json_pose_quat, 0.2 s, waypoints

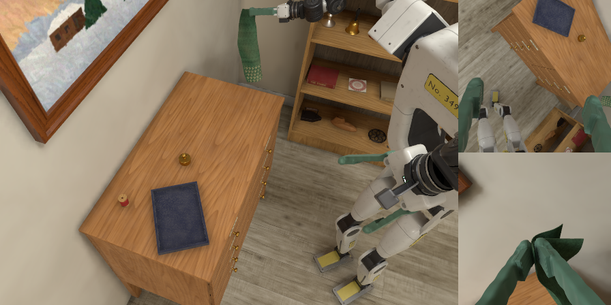R 246 -840 366, 70 -67 -26, -71 -58 -40, 2. L 512 141 615, 18 -42 -89, -9 -91 41, 124. Camera 894 368 1242, -24 -54 -81, -91 41 0
{"right": {"position": [0.246, -0.840, 0.366], "rotation": [0.102, 0.657, -0.445, 0.600], "gripper": 0.002}, "left": {"position": [0.512, 0.141, 0.615], "rotation": [0.214, 0.971, -0.025, 0.099], "gripper": 0.124}}

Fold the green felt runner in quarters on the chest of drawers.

{"right": {"position": [0.246, -0.840, 0.334], "rotation": [0.118, 0.667, -0.430, 0.597], "gripper": 0.000}, "left": {"position": [0.512, 0.140, 0.615]}}
